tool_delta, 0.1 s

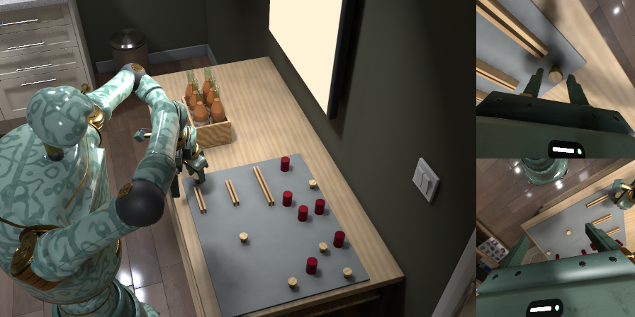R -175 980 949, 0 100 0, -2 0 100, 110. L -162 1296 1258, 12 99 13, -73 0 69, 46. Base. Camera 2161, -1 69 72, 100 1 0

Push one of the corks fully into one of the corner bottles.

R500500500 L500500502500500500500 B500500500
